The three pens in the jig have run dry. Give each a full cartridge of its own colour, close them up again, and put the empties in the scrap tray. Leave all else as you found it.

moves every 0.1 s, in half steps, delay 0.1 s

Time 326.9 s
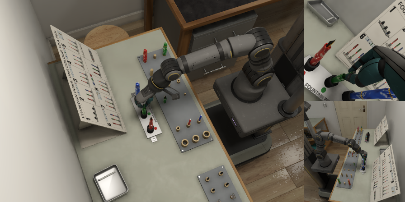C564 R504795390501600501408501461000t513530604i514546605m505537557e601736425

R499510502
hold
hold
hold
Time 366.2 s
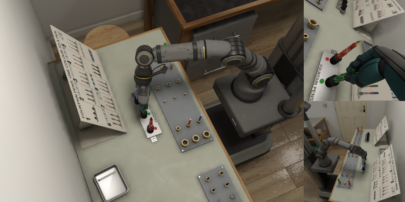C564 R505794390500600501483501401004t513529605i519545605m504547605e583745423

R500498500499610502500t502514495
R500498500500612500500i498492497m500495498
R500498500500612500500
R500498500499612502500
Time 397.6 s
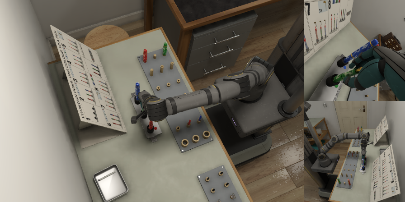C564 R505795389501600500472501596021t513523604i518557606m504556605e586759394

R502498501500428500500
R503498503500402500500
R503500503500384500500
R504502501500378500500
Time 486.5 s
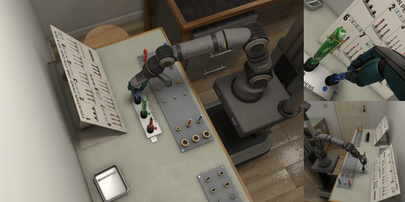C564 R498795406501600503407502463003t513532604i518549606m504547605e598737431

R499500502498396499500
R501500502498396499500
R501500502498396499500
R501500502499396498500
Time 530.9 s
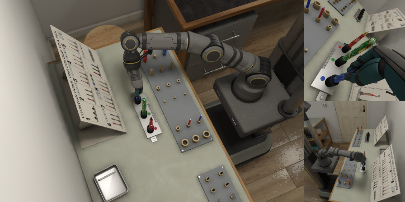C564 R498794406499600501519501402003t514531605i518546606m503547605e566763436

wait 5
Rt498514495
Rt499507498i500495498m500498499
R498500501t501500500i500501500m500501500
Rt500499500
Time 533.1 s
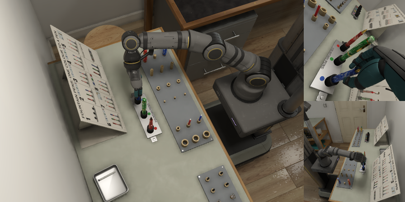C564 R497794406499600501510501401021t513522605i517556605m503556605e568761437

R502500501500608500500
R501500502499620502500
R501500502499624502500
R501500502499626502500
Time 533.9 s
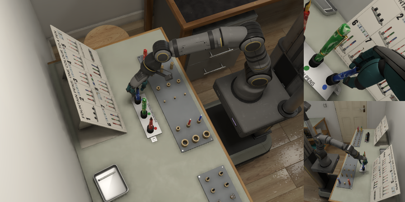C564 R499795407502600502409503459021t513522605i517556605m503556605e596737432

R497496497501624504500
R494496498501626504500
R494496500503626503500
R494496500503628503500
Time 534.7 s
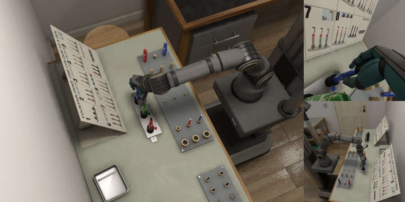C564 R498795406501600499441501581021t513522605i517556605m503556605e591743415

R501500496502566501500
R501500498502538501500
hold
hold
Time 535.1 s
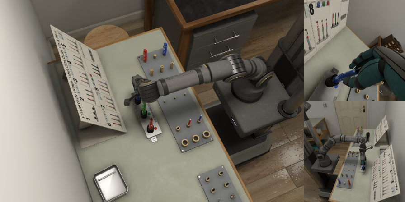C564 R498795405500600500473500596021t513522605i517556605m503556605e581752409

hold
hold
Rt500504499i500498500m500497500
Rt500506499i500496500m500495500
Rt500505500
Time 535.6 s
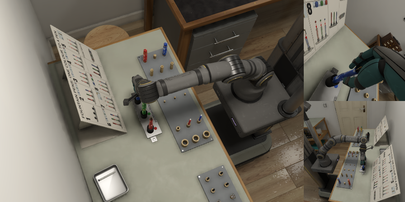C564 R498795405500600500475500597020t513523605i517556605m503555605e581753408

Rt500503500i500496500m500495500
Rt500503500i500496500m500495500
Rt500504500i500496500m500495500
Ri500496500m500495500
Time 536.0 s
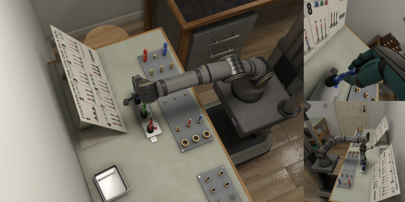C564 R498795405500600500475500597009t513528604i517551605m503549605e581753408

Rt500502499i500499499m500499499
Rt500507497i500496498m500498498
Rt501512495i500493497m501497497
Rt501512496m501496498
Rt501509497i499494498
Rt500506498i499496499
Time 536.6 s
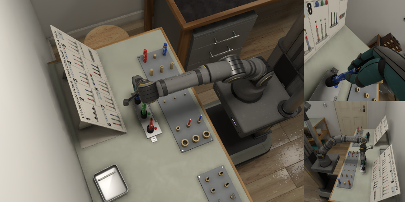C564 R498795405500600500475500597005t513531604i518549605m504548605e581753408

Rm500496499
hold
Rt500507498m500497499
hold
R499500502500496500500
R499500502500482500500
R501498502501464498500
R502498501501440498500
R502498501500420500500
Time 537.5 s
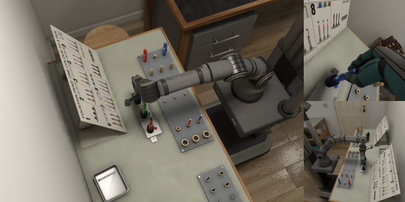C564 R498795405501600500467500595005t513530604i517549605m504548605e582751409

R502500501500406500500
R502500501500400500500
R502500501500398500500t500509497i500495498
R502500501500398500500t500510497i500494498m500497498
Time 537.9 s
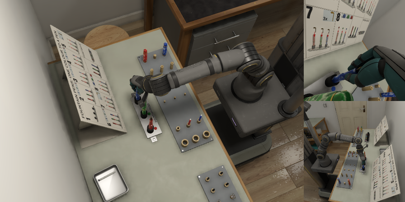C564 R498795405501600501429500570005t514530604i517549605m503547605e592742416

R502500501500398500500t500511496i500493497m500496498
R502500501500398500500
R501500502500398500500
R501500502498398499500i499493498
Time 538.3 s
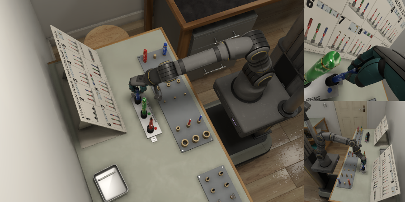C564 R499795406501600502402501522004t514531604i518549605m503547605e599737424

R499500502498398499500
R499498502498398499500
R498498501498398501500
R498498501498396499500
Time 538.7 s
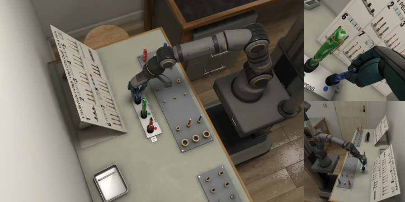C564 R499795406501600503405502467004t514532603i518549605m503548605e598736430

R498500501498396499500
R498500501498396499500
R498500501498396499500
R498500501496396499500
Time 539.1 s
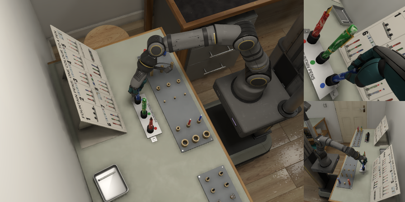C564 R498795406500600503437502422004t514531603i517549605m503547605e590740435

R498498501499396498500
R498498501499400498500t498510496
R497500503499414498500
R497500503498432499500
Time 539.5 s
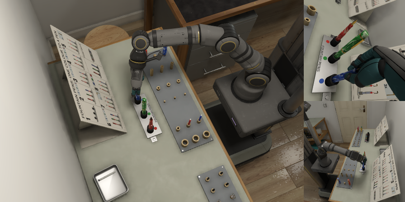C564 R498794406499600502488502401004t514530604i517548605m503546605e576751438

R499502504498458499500
hold
R499500502501492498500
hold
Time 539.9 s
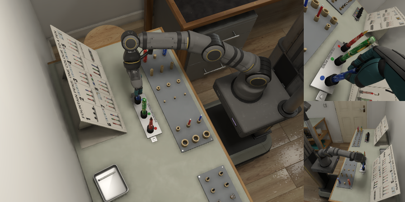C564 R497794407498600500517501402004t514531603i518549605m503546604e567763437

hold
hold
hold
Rt498507498i500494498m500498499
Rt499502500i500498500m500499500
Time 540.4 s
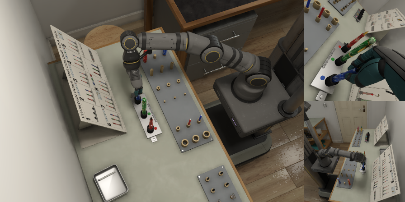C564 R497794407499600501519501402004t514531603i518549605m503546605e566764436

Rt500499500i500501500m500501500
Rt500499500i500501500m500502500
Rt500498500i500502500m500502500
Rt500498500i500502500m500503500
Rt500495500i499505500m500507500
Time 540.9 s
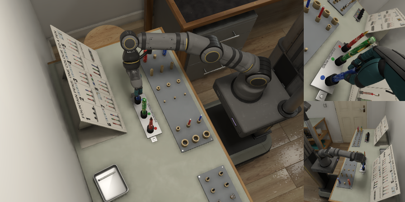C564 R497794407499600501519501402009t514529604i518552606m503549605e566764436

Rt499495500
hold
Ri500501500
Rt499498501
hold
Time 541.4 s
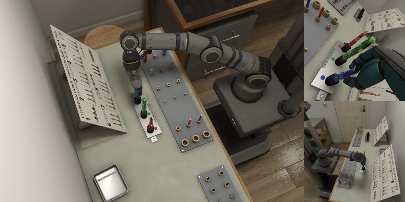C564 R497795407499600501519501402020t513523604i517556606m503555605e566764436

R500500500500504500500m501501500
R501500498500520500500
R502498499500544500500
R502498499500574500500
R504498501500600500500
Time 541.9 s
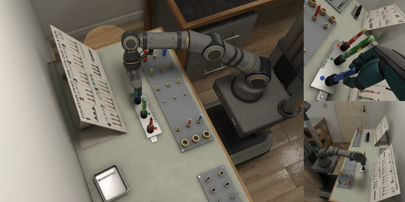C564 R497795406499600501510501401021t513522605i517556606m504556605e569760437

R504498501499616502500
R503498503499622502500
R501498502499626502500
R499498502499626502500
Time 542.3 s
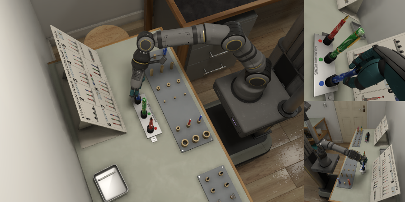C564 R498795406500600502455502411021t513522605i517556606m504556605e584744437

R499498502501626502500
R500498500501624502500
R499498498499624502500
R496496499499624504500
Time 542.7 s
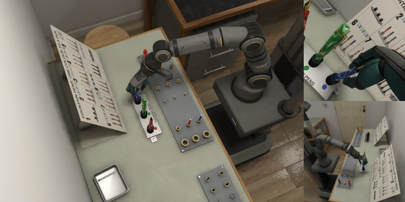C564 R499795407502600502409503459021t513522605i517556606m504556605e597737431

R494494498501626504500
R494494498503626505500
R494494498503628505500
R494496498505628504500
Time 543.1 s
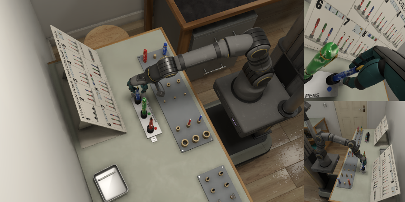C564 R499795406503600500403503525021t513522605i517556606m504556605e598737424

R496496499503628503500
R496498499504622501500
R499498498504606501500
R501500496504582499500
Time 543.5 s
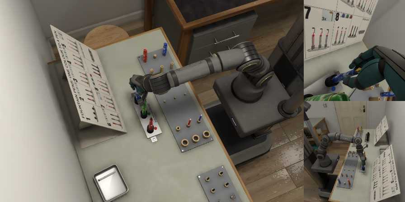C564 R498794406501600499441502581021t513522605i517556606m504556605e589744414

R502502499502552499500
hold
hold
R500500500
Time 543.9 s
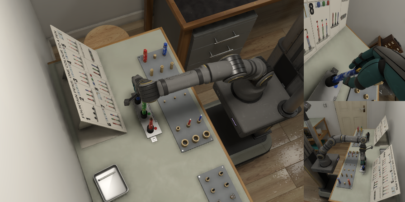C564 R498795405501600500473501596021t513522605i517556606m504556605e581753408

hold
hold
hold
Rt500505500i500496500m500497501
Rt500507500i500494500m500496501
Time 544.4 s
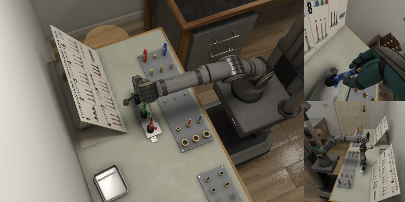C564 R498795405501600500475501597021t513522605i517556606m504556605e580754408

Ri500494500m500495500
Rt500506500i500494500m500494500
Rt500506500i500493500m500494500
Rt500501499i500499499m499494499
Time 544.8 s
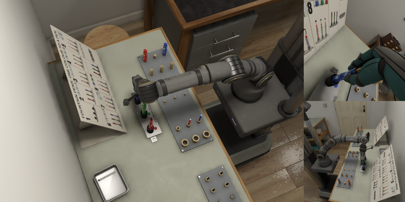C564 R498795405501600500474500597009t513529605i517550606m504551606e580754408

Rt500504499i500496499m500499499
Rt501509497i500492497m500498498
Rt501514496i500489497m500497499
Rt501513496i499490497m500497499
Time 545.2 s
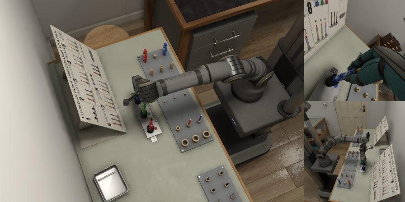C564 R498795405501600500474501597006t513530605i518549606m504548605e580754408

hold
Rm500497498
hold
R501500502500496500500t501514495i499489496m501496498
R499500502500484500500t501515494i499488495
R500498500500466500500
R500498500500440500500
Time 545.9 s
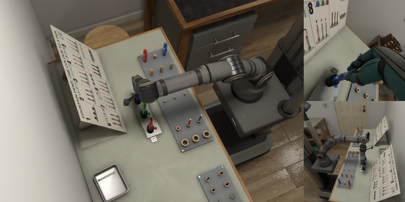C564 R498795405501600500472500596005t513531605i517548606m504548605e581753408

R500498500500420500500
R502498501500406500500t500513496i500491497
R502498501500400500500t501515495i500490496
R501498502500398500500
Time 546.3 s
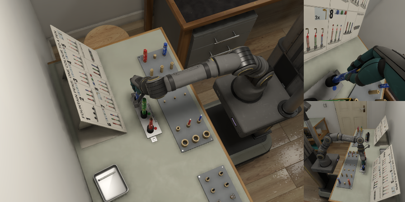C564 R498795405501600500439501580005t513530605i517547606m504548605e589744413

R501498502500396500500t501516494
R501498502499398502500m500495498
R501500502499398502500
R501500502500398500500
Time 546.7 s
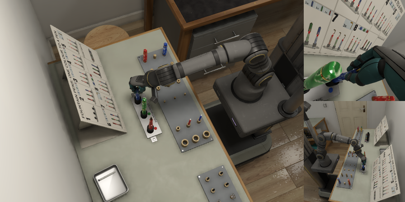C564 R498795405502600501406501535004t513531605i518547606m504548605e597738422

R501500504500398500500
R499500504500398500500
R499498504498398499500
R499498504498398499500
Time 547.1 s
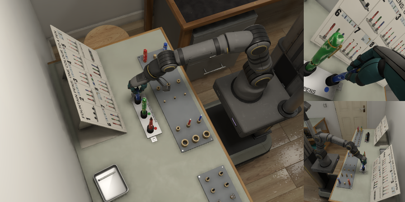C564 R499795406501600503402501481004t513532604i519547606m504549605e599736428

R499498504498396499500
R497498503496396499500
R498498501496396499500
R498498501496396499500
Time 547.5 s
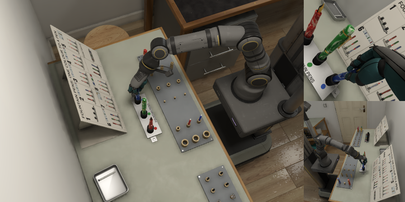C564 R499795406500600503427502432004t513532604i519547606m504549605e593739434

R498498501496396499500
R498500501498396499500
R498500501498400499500
R498500501498414499500
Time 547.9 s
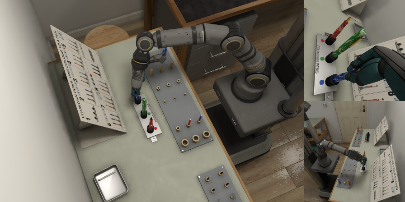C564 R498794406499600502474502403004t513531605i519547605m504548605e580748438

R498500501499432498500
R498496501499456498500
R499494502
hold
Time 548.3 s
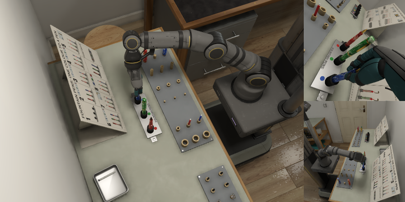C564 R498794407498600501515501401004t514531605i519547606m504548605e568761437

R500494500
hold
hold
Rt498514495i498489496
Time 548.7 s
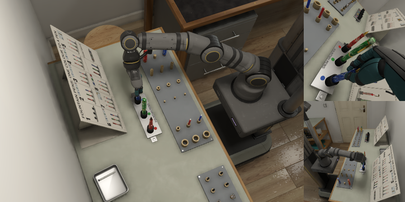C564 R498794407499600501519501402003t514531605i519547606m504548605e566764436

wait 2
R500498500t499510496i499492497m500497498
R500500500t500503499i500498499m500499499
R500502500t500499500i500501500m500501500
R498502499500504500500t500499500i500501500m500502500
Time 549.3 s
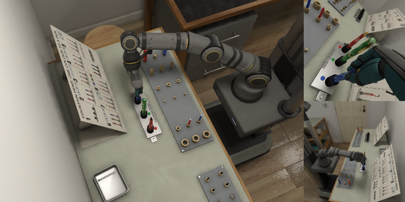C564 R498794407499600501519501402005t514530605i518548606m503548605e566764436

R498502499500520500500t500499500i500502500m500502500
R500502500500542500500t500498500i500502500m500503500
R500500500500572500500t499494499i500507499m500506500
R502500501500596500500t499492499i500507499m500506500
